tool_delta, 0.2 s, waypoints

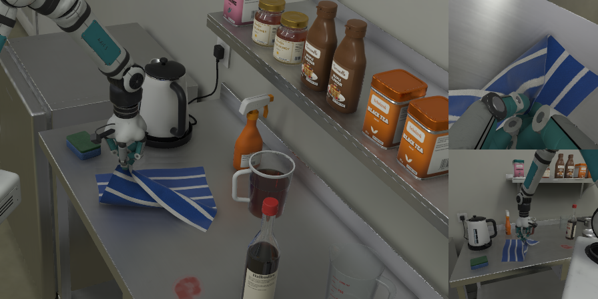R -160 1071 1556, 1 100 0, 7 0 100, 3, tips 0 -3 146, -21 7 88, 6 11 145, -6 10 145, 14 5 112. Camera 2060, 5 54 84, 100 -8 0

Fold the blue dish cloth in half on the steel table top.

R506516503500500486499t500524480i501499506m492487491r508486491l506502487
